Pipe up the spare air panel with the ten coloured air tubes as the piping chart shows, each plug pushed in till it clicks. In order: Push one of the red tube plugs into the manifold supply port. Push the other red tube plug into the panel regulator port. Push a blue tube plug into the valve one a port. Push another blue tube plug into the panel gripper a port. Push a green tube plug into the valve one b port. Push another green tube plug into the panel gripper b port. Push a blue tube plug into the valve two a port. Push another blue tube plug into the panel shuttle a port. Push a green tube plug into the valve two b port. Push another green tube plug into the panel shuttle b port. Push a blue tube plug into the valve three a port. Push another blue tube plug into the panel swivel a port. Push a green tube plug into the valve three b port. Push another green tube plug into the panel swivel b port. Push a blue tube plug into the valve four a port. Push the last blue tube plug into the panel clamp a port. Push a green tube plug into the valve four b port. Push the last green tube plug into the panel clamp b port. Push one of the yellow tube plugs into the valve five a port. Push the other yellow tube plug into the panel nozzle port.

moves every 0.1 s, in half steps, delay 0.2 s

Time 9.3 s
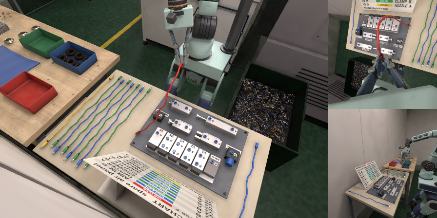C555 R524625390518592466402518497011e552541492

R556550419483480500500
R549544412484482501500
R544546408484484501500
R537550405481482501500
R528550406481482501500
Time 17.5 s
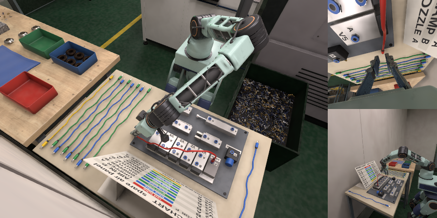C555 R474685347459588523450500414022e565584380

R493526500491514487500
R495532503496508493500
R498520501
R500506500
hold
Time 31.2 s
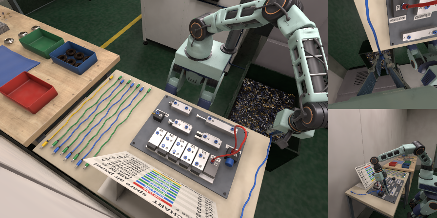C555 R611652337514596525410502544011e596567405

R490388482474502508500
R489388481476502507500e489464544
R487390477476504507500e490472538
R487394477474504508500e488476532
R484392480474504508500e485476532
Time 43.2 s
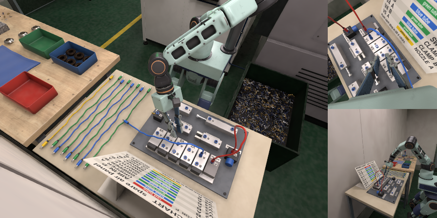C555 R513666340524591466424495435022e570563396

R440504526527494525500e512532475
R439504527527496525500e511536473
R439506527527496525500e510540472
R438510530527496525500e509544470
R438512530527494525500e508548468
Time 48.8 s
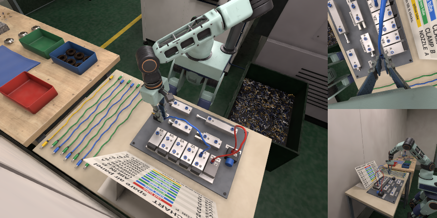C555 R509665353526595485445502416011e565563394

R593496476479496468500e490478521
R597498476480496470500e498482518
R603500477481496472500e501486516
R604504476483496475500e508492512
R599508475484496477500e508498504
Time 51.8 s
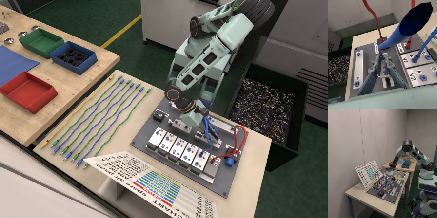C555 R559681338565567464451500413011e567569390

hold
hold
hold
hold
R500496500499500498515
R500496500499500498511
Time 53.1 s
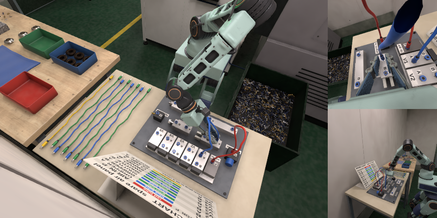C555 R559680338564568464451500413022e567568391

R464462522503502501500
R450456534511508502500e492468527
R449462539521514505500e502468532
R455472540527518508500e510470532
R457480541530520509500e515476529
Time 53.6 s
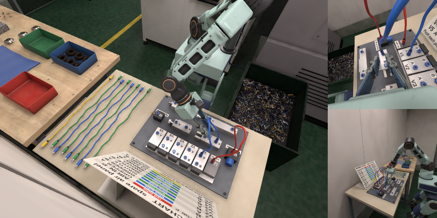C555 R549672346559573467444507417022e566561396

R461484538532520508500e516484523
R462486537532520508500e517488518
R462488537530520509500e518494512
R460492537530522509500
R461492538530520509500
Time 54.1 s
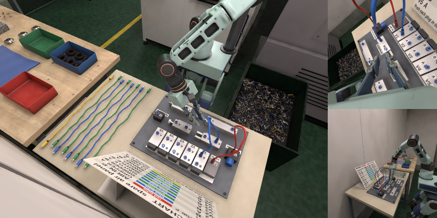C555 R539668356549584477430522432022e569557402

R459492540533520509500
R459494540532520508500e514516486
R460498537530520509500e512522478
R458500538530522509500e509524474
R459500540530522509500
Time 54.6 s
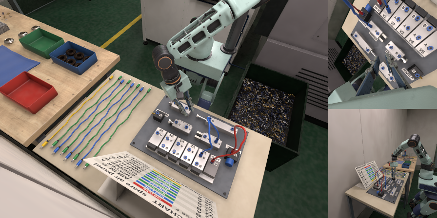C555 R527667366539592494417532455022e572560400

R459504540530520509500
R456506542532520508500
R455506540532520508500e490540461
R454506539530520509500e490544461
R456508539530520509500e486544461
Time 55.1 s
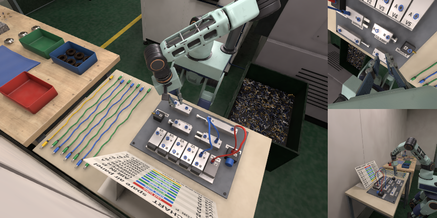C555 R515668378532594514408534483022e571568392

R457510541530522509500e482544462
R456512539530522509500e477546462
R455514540530520509500e473550463
R453516541530520509500e467552465
R454516543530520509500e463554467
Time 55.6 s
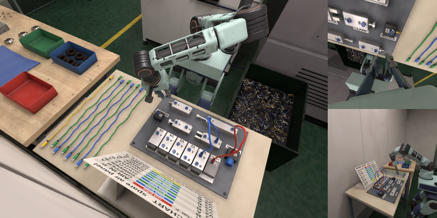C555 R502671391530589535405527513022e565580382

R454518546530520509500e462556468
R455518545530520509500e458558470
R450520548530522509500e450562473
R449524546528520510500e444564478
R452530547527518508500e447562483
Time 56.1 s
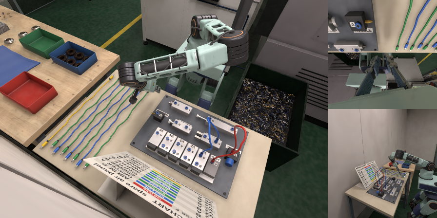C555 R490675402532580551408514536022e553596373

R459536547527518508500e449564486
R477540537518512505500e467552491
R491540526508506504500e484538494
R499526513502502503500
R501508504501500502500
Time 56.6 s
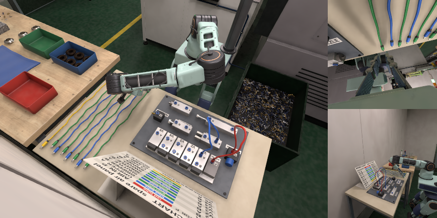C555 R481685413536570561413501549022e542610370

hold
hold
R501518509498500501500
R504536517497502502500
R507540517497502502500
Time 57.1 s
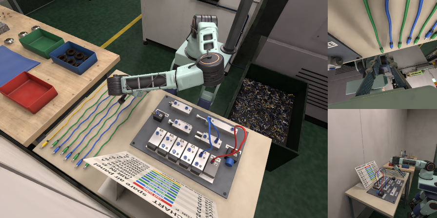C555 R482687415535571561413500549022e543611370

R506532513
R502518506
hold
hold
R502500499500500500478
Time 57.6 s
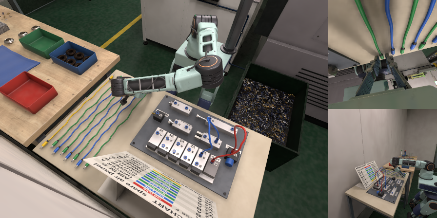C555 R483694417535572560414500550022e542614370

hold
hold
hold
hold
hold
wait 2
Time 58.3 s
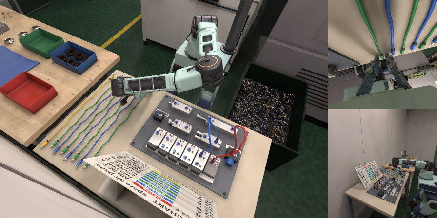C555 R483694417535572560414500550016e542613370

hold
hold
hold
hold
R501470502497500502500e513484501
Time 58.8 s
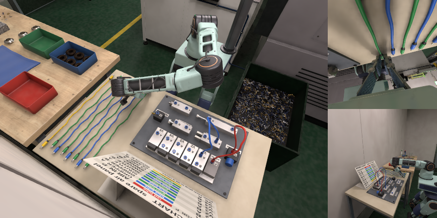C555 R483694417535572560414500550011e542613370

R504438502492500506500e521456505
R505412504482500510500e533422514
R504398507476500514500e537404523
R502392506472500516500e540400531
R499392503474500515500e539406536
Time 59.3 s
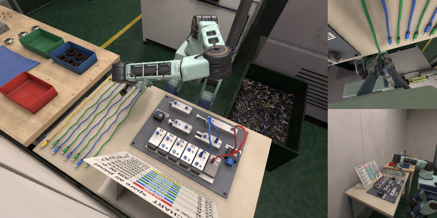C555 R483677418529581550414500550011e549598373

R498394497474500515500e535414541
R494396492476500514500e532424544
R493392486476500514500e529430546
R490394482477500513500e526438545
R487396477479500512500e516446542
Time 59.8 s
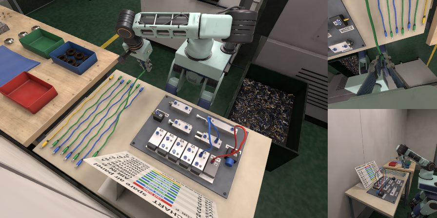C555 R482645416514596525413500550011e560575384

R484392472479498512500e511452541
R482394473479498512500e507456539
R482394473479500512500e502458539
R485394471478500510500e501462538
R487398470478500510500
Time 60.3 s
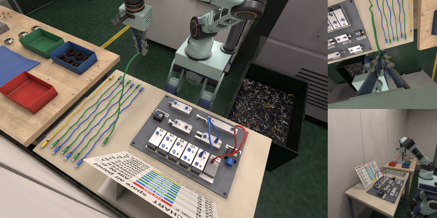C555 R478615409503600506413500550011e563562396

R488412475481500511500e506458552
R492432481484500508500e507462550
R496462491e503478529
R498488494
hold
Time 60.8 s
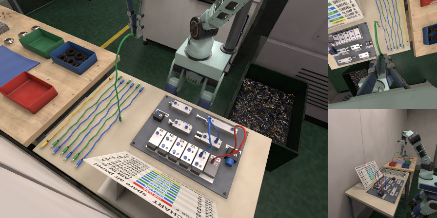C555 R476598404496600492413500549011e564553406

hold
hold
R476506514
R453516527498498501500
R450536536493490500500
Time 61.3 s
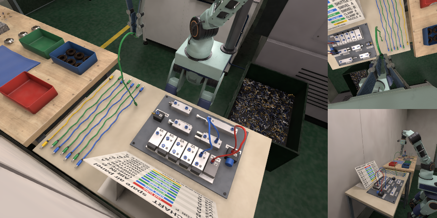C555 R474598405496600493413500549011e563552407

R472550533488484501500e482484524
R521556510484478501500e522492519
R566554484484472501500e562500514
R591550470484472501500e579506510
R595546465484472498500e576510509
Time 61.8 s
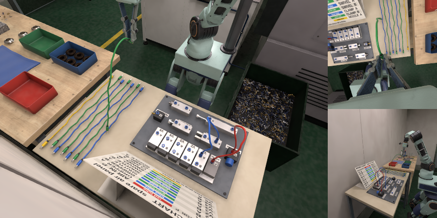C555 R474611409499598481406505534011e563549412

R590544466483472497500e567512510
R592546465482472495500
R586548456482472495500
R577550446483472497500
R561552433483472497500
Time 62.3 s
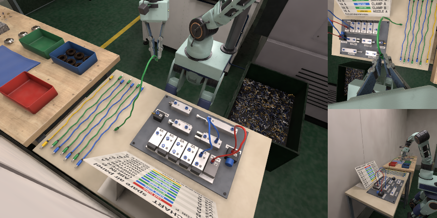C555 R499624398507594466401510507011e583552415

R547554423482472498500
R530554415482472498500
R516552410483476500500
R504552406484478498500e437480496
R497550406484478498500e427488482
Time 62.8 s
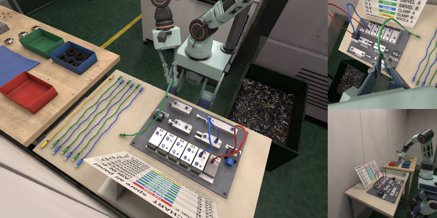C555 R510638376519588456403511480011e581549420

R494548405483478500500e428500464
R496548404483480500500e440516446
R498548405484480501500e453534433
R502548402484478501500e460546426
R512544403483478500500e467548430
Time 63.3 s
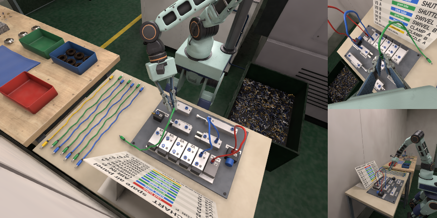C555 R511652351531581450409509459011e564552408

R524540404483478500500e475548442
R548534414483478500500e493538461
R567526428483480500500e509526477
R574522438487484499500e519520482
R571526440490486499500e521522481
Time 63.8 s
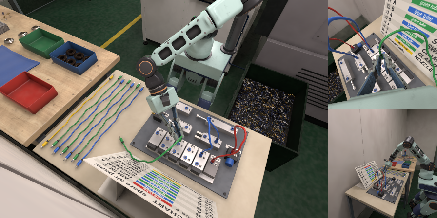C555 R523662326543572446421502438011e560563394

R555532449e521524481
R543536457
R525534473
R508528487
R501516497
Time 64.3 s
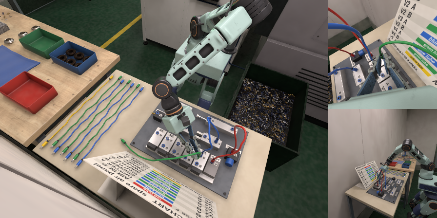C555 R535670315546571447424500435011e565569389

hold
hold
hold
hold
R498510504498500497500
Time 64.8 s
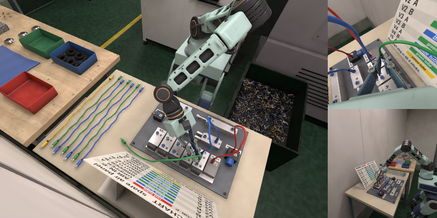C555 R535672314546571446424500435011e565570388

R496518505495500496500
R498522504
R501522502
R502524499
R500526500
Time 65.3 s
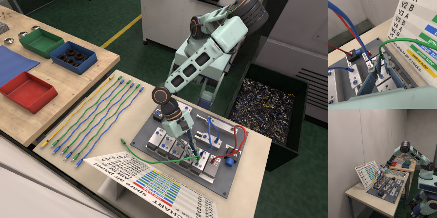C555 R535677315547568444424500435011e563572386

R499532503e502524484
R498530501
R498530501
R498520501
R498510501
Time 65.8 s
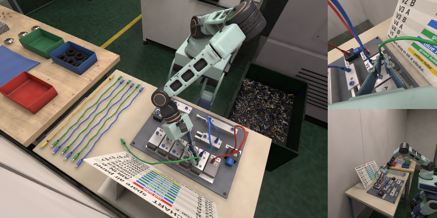C555 R535680315548566443424499435011e562576384

R498500501
R498498501
hold
hold
hold
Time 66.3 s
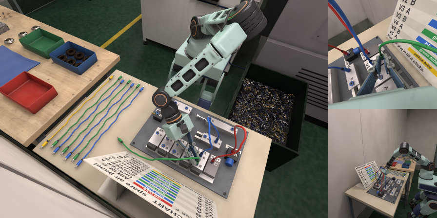C555 R535680314547569445424500435011e563575384

hold
R497498502500500500514
R497498502500500500511
hold
hold
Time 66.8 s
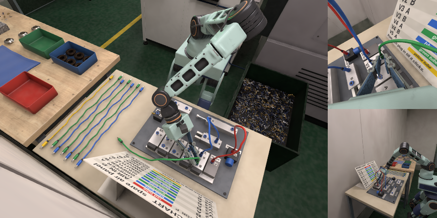C555 R534680315547568444424500435022e562575384

R502500499
hold
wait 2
R487478516
R470458530501498502500
R450452536509498510500e496470522
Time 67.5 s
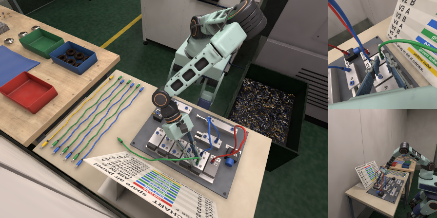C555 R534678316547569445424500435022e562573385

R436460534520498518500e507480517
R433468526525498522500e511490509
R431474520528498524500e511500502
R432484517530498526500e512512492
R434488516528496527500e510520486
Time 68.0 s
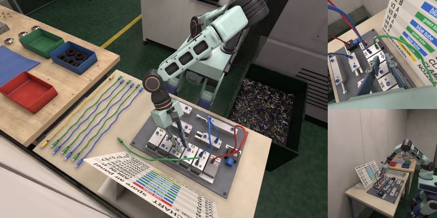C555 R517668324536584458425499434022e563569389

R432492517528496527500e507526481
R429496516529498529500e503532479
R427502518529498529500e499538474
R425504517528498527500e494544470
R425508517527498525500e490546471
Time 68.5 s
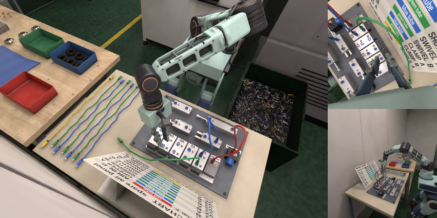C555 R496666330511598486428499431022e564576384

R427514518528496527500e490550471
R426518519528496527500e487556470
R426520519526498528500e485558471
R420524520526498528500e482562473
R422530521528498527500e478568474
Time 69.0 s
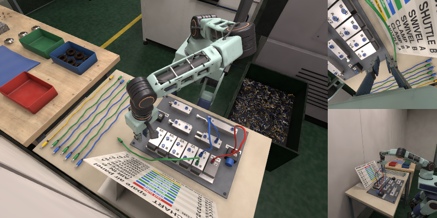C555 R478670334489599510430499429022e560590376

R422538521527498525500e474572476
R431544520522496522500e478566481
R452546515513498515500e487552487
R472542509506500508500
R488526503
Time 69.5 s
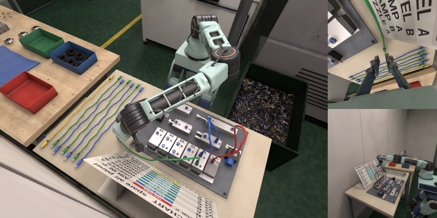C555 R459681340470590530431501428022e553607370

hold
hold
hold
R496520498496504498500
R492538498492510496500
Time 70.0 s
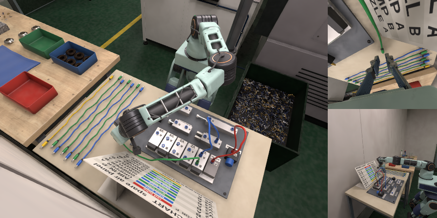C555 R458684340469590531431500428022e552610370

R488544501494510494500
R491536501
R496522501
hold
hold
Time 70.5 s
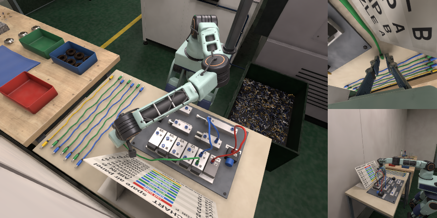C555 R456693340473592529427500432022e547613369

R501500502500500500478
hold
hold
hold
hold
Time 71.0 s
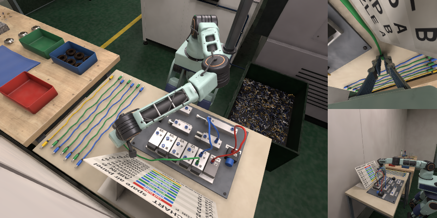C555 R456693341473592529427500432012e548612369

hold
hold
hold
R502482499499500498500e504492502
R503462501498500497500e502480503
R508444502492498491500e500456507
